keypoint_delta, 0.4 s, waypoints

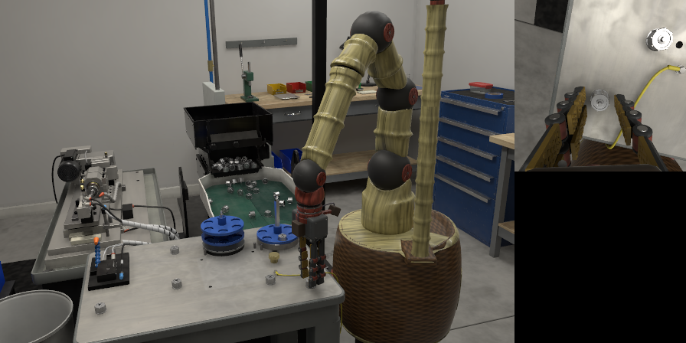R 114 654 1119, 0 100 1, -53 0 85, 38. Base. Camera 690, -1 31 95, 100 4 0

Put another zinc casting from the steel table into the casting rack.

R500511500500500500500500500 B500500500
